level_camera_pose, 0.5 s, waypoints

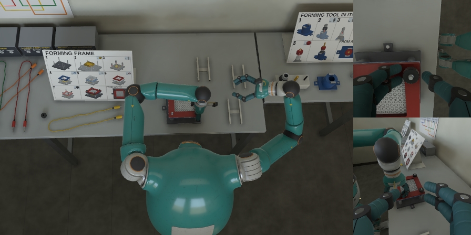R 328 1463 647, -87 45 20, 20 -4 98, 40, tips 0 -29 146, 12 28 146, -12 28 146. L 172 1683 609, -1 100 0, -4 0 -100, 33, tips 0 25 146, 12 -26 146, -12 -24 147. Base. Camera 1784, 4 94 33, 100 -4 0
R582866412413545520520496598040t500500500i500500500m500500500 L543921402499600500496500400033t500500500i500500500m500500500 B500500500

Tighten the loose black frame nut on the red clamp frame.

Ri500499500 L543921402499600500496500400007t500489498i500508499m500510499
